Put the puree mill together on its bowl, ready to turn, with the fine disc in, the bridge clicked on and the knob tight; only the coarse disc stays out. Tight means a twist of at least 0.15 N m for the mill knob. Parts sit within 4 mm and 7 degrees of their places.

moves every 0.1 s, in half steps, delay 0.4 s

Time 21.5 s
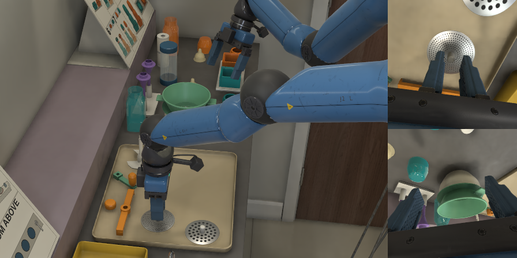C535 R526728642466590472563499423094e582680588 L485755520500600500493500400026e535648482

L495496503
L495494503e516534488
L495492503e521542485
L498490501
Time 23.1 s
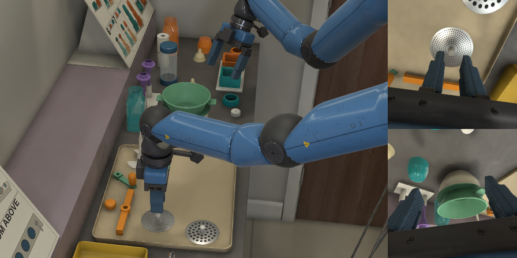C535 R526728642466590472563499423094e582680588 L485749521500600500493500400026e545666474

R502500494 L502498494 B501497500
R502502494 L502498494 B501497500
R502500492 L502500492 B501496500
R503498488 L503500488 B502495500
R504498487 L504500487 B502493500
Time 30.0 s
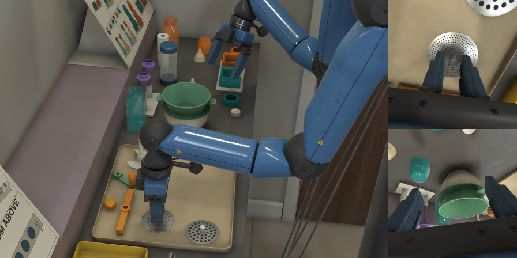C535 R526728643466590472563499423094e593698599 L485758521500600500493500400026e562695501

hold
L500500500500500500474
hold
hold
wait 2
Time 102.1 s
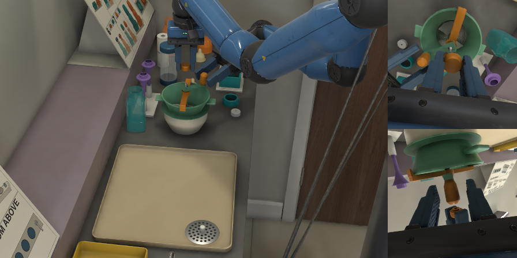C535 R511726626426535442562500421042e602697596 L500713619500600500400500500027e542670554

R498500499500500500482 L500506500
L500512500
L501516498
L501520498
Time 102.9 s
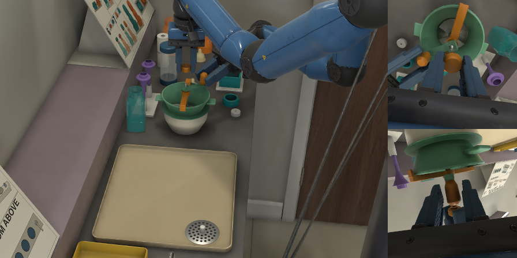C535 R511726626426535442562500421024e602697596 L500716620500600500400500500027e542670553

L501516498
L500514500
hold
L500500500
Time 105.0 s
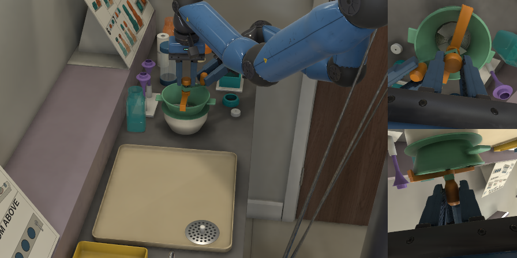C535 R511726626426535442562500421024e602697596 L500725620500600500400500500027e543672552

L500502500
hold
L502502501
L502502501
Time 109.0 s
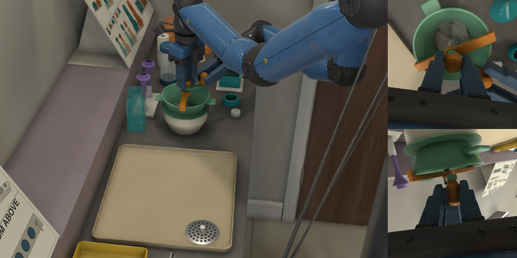C535 R511726626426535442562500421024e602697596 L500726620500600500567500574027e543672552

hold
L499500502500500500515
L500500500500500500509
hold
L500500500500498500500
hold
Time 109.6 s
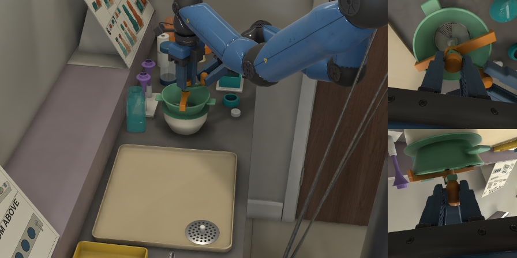C535 R511726626426535442562500421024e602697596 L500726620500600500567500574027e543672552

L500500500500500500496
L501500498500498500500
L501498498500466500500
L500498500500424500500
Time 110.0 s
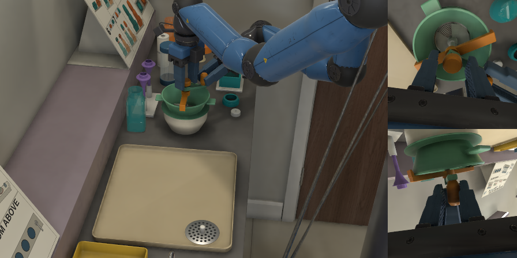C535 R511726626426535442562500421024e602697596 L500726620501600500567500575040e543672552

L500500500500404500500
L500500500500400500500
L500500500500400500500
L500498500500398500500
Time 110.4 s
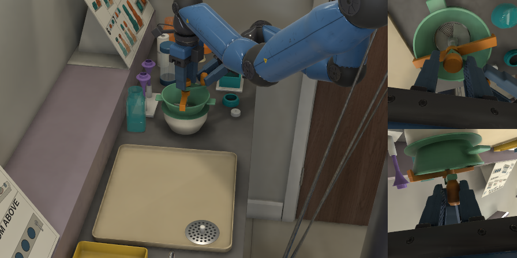C535 R511726626426535442562500421024e602697596 L500726620501600500551500586038e543672552

L502498501500398500503
L500500500500400500500
L500500500498400499500
L500500500498400499500
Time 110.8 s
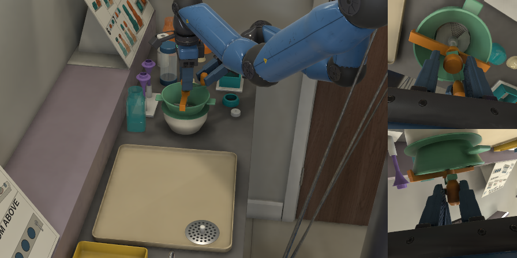C535 R511726626426535442562500421024e602697596 L500726620500600500477500597038e543672552

L500498500500398500503
L500498500500398500496
L501500498500400500500
L502500501500400500500
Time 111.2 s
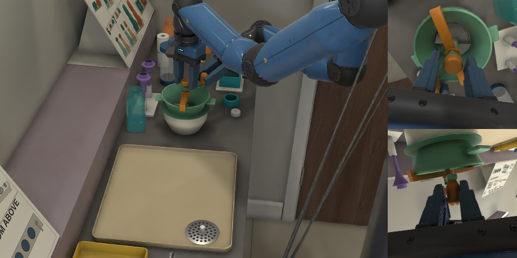C535 R511726626426535442562500421024e602697596 L500726620500600500415500553041e543672552

L502500501500400500500
L500498500500400500500
L500500500500398500500
L500500500500402500500
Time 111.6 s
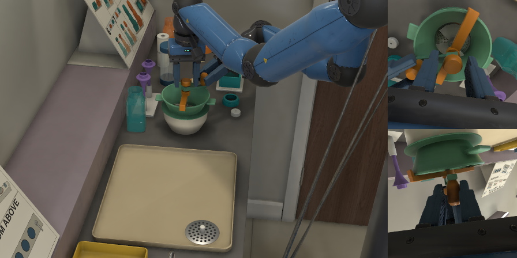C535 R511726626426535442562500421024e602697596 L500726619500600500402500478041e543672552

L500500500500434500500
L500498500500474500500
L500498500500496500503
hold
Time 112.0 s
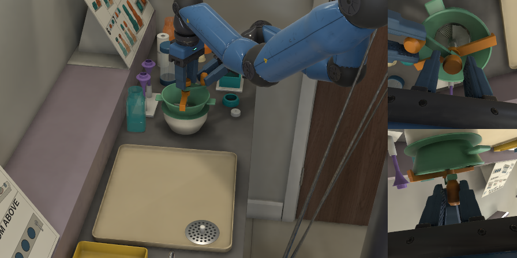C535 R511726626426535442562500421024e602697596 L500726620500600500446500416037e543672552

L501500498
L501500498500500500496
hold
L500500500
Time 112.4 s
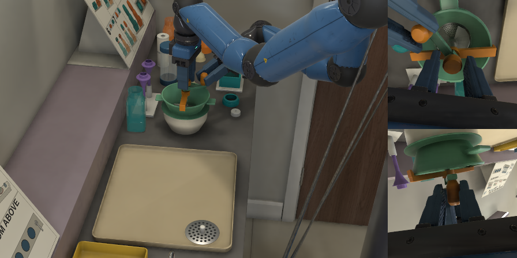C535 R511726626426535442562500421024e602697596 L500726620500600500464500407039e543672552

hold
hold
L500500500500500500496
L499500502
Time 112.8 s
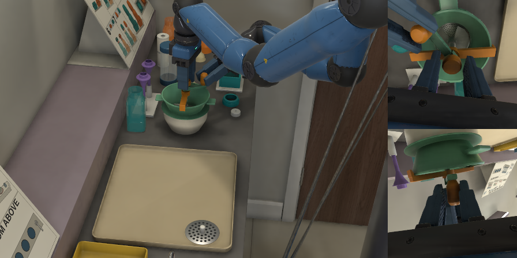C535 R511726626426535442562500421024e602697596 L500726620500600500464500407036e543672552

L499500502500500500496
L500500500
L500500500500500500496
hold
L500500500500500500496
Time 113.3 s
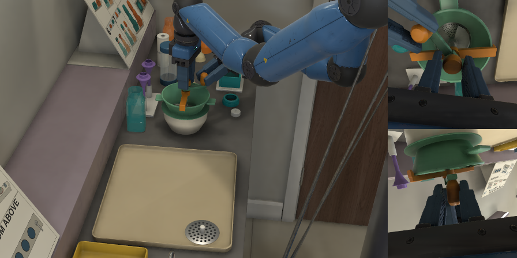C535 R511726626426535442562500421024e602697596 L500726620500600500464500407028e543672552

hold
L500500500500500500496
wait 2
L500500500500516500500
L500502500500542500500
L500502500500560500500
L500502500500564500500
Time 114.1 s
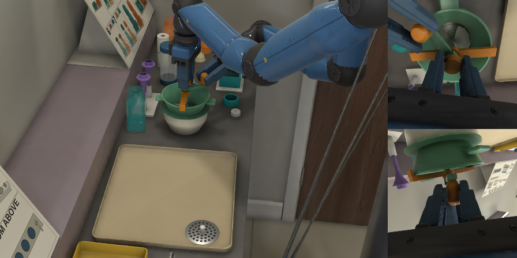C535 R511726626426535442562500421024e602697596 L500727620500600500464500407027e543672553

L500502500500564500500
L500504500500564500500
L500502500500566500500
L500502500500566500500
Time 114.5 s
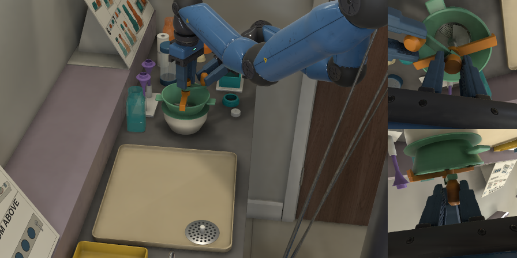C535 R511726626426535442562500421024e602697596 L500727620500600500435500424027e543671553

L500502500500564500500
L500502500500564500500
L500502500500564500500
L500502500500566500500
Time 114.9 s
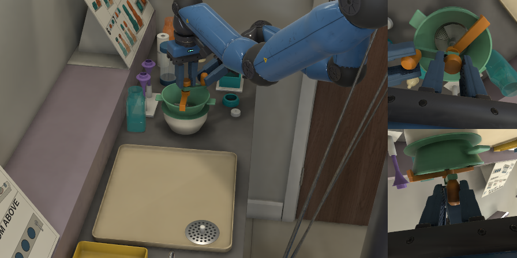C535 R511726626426535442562500421024e602697596 L500727620500600500407500464027e543671553

L500502500500566500500
L500502500500564500500
L500502500500564500500
L500502500500564500500
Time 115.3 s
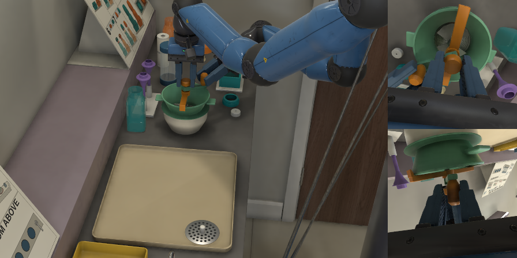C535 R511726626426535442562500421024e602697596 L500727620500600500401500513027e543671553

L500502500500564500500
L502502501500566500500
L502502501500566500500
L500502500500564500500
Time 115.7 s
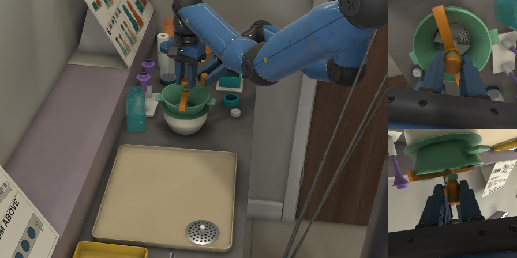C535 R511726626426535442562500421024e602697596 L500727620500600500419500559027e543671553

L500502500501564498500
L500502500500564500500
L500502500500564500500
L500502500500566500500
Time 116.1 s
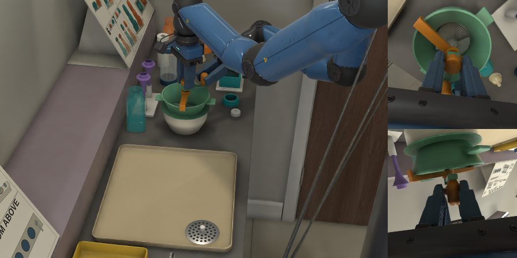C535 R511726626426535442562500421024e602697596 L500727620500600500458500591027e543671553

L500502500500564500500
L500502500500564500500
L501502498500566500500
L501502498500564500500
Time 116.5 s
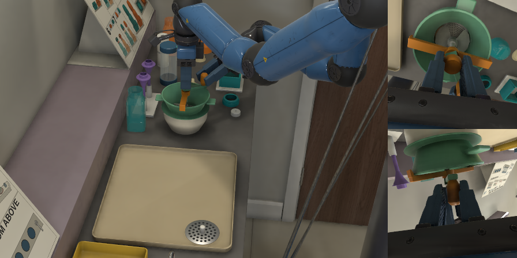C535 R511726626426535442562500421024e602697596 L500727620500600500506500600027e543671553

L500502500500548500500
L500502500500524500500
hold
hold
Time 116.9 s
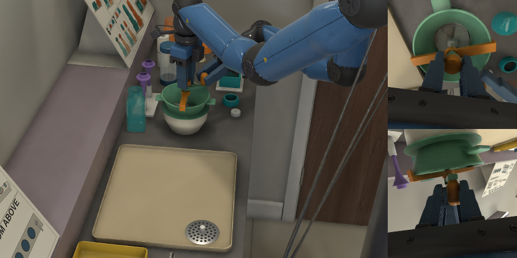C535 R511726626426535442562500421024e602697596 L500727620500600500554500584027e543671553

L500502500500498500515
L500502500500498500509
hold
hold
L500498500500500500496
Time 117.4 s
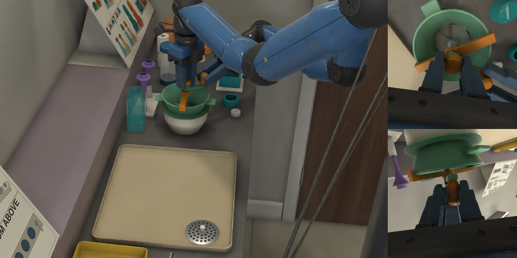C535 R511726626426535442562500421024e602697596 L500727620500600500567500574027e543671553

hold
L500498500500492500500
L500498500500456500500
L500500500500418500500
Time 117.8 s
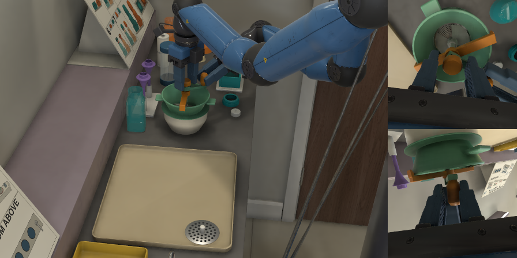C535 R511726626426535442562500421024e602697596 L500727620500600500567500574038e543672553

L500500500500402500500
L500500500500400500503
L500500500500400500503
L501500498500400500500
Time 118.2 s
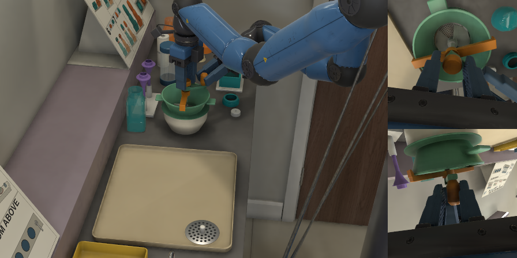C535 R511726626426535442562500421024e602697596 L500727620500600500548500588036e543671553

L502498499500400500500
L502498501500398500500
L500500500500398500500
L500500500500400500503
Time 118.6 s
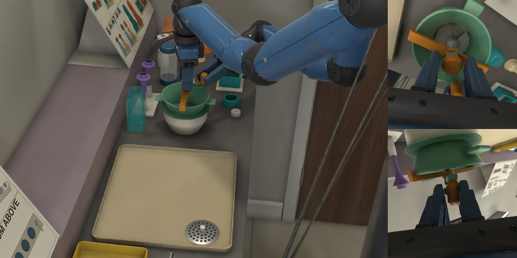C535 R511726626426535442562500421024e602697596 L500727620500600500473500596039e543671553

L500500500500400500500
L500500500500400500496
L500498500498400499500
L501498498498398499500
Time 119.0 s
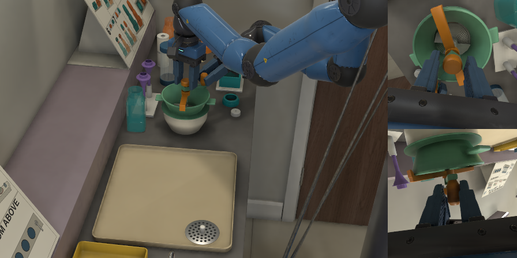C535 R511726626426535442562500421024e602697596 L500727620500600500413500549042e543672552

L500498500500400500500
L500500500500400500500
L500500500500400500500
L502500501500406500500
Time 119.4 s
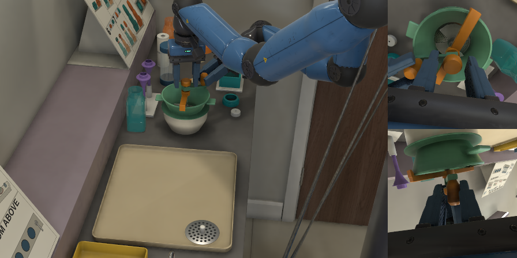C535 R511726626426535442562500421024e602697596 L500727620500600500403500474038e543671553

L502500501500442500500
L500500500500482500503
hold
hold
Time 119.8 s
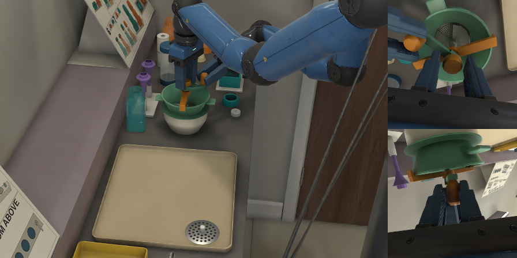C535 R511726626426535442562500421024e602697596 L500727620500600499449500414038e543671553

hold
L500498500502500501495
hold
L501500498
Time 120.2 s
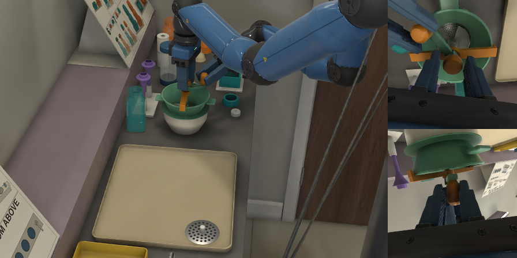C535 R511726626426535442562500421024e602697596 L500727620500600499464500407040e543671553

hold
hold
L500500500498500499495
hold
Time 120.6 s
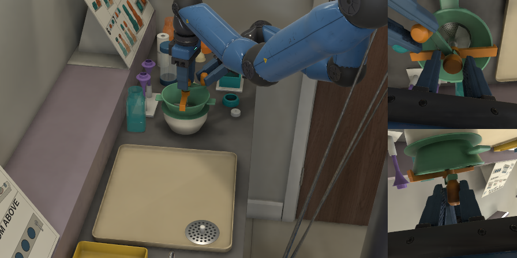C535 R511726626426535442562500421024e602697596 L500727620500600500464500407036e543672552

L500500500500500500495
hold
L500500500500500500495
hold
hold
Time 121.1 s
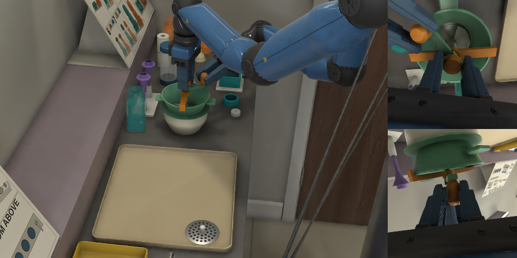C535 R511726626426535442562500421024e602697596 L500727620500600499464500407031e543671553

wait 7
L500500500502508501500
L500502500502522501500
L500502500500534500500
L500502500500536500500
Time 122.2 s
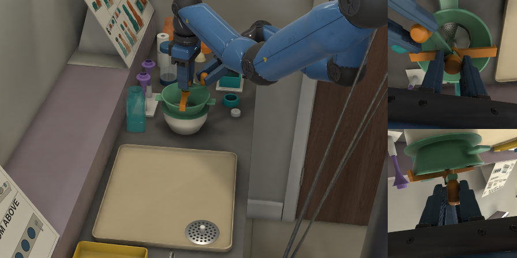C535 R511726626426535442562500421024e602697596 L500727620500600499464500407027e543671553

L500502500500536500500
L500502500500536500500
L500502500500536500500
L500502500500536500500
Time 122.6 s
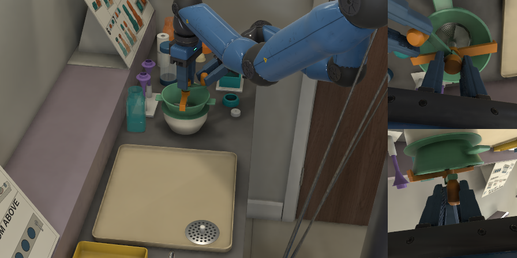C535 R511726626426535442562500421024e602697596 L500727620500600500450500413027e543671553

L500502500500536500500
L500502500500538500500
L500502500500536500500
L500502500500536500500
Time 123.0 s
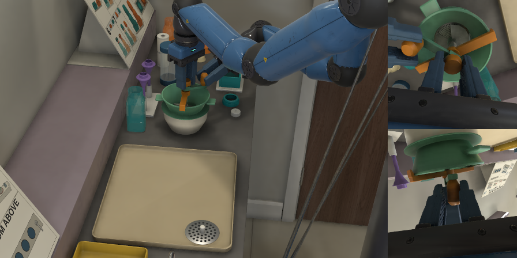C535 R511726626426535442562500421024e602697596 L500727620500600500428500430027e543671553

L500502500501536498500
L500502500501536498500
L502502501502536501500
L502502501502536501500
